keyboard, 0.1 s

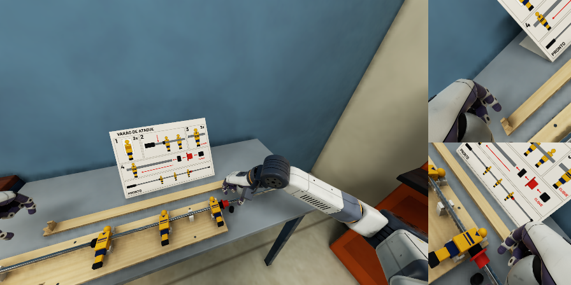R 70 483 328, -7 100 -6, -71 -1 70, 32, tips 15 15 124, 15 79 125, 7 44 74, -10 40 65, -21 39 58. L -528 400 194, 0 100 0, 14 0 -99, 32, tips 15 -14 124, 15 -79 125, 6 -43 74, -10 -41 66, -21 -39 60. Base. Camera 573, 0 57 82, 100 0 0

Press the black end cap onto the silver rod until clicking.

R> d1 s3 i4 q8 l2 x1 L> x1
